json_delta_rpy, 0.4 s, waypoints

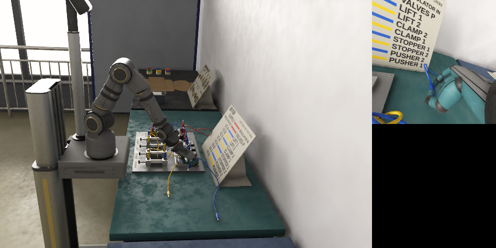R 468 -46 92, 15 24 -96, 84 -54 0, 2, tips 15 29 90, 16 48 92, 5 38 53. Base. Camera 299 -1295 832, 10 92 -39, 99 -9 6

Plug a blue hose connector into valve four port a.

{"arm": {"position": {"x": 13.4, "y": 97.0, "z": 15.3}, "rotation": {"roll": 20.7, "pitch": -13.0, "yaw": 8.2}, "grip": 0.00, "thumb": {"thumb_x": 2.5, "thumb_y": 18.9, "thumb_z": -11.5}, "index": {"index_x": 4.1, "index_y": -17.7, "index_z": -12.4}, "middle": {"middle_x": 0.0, "middle_y": 0.0, "middle_z": -0.1}}, "base": {"forward": 0.1, "left": -0.1, "turn_left": 0.0}}
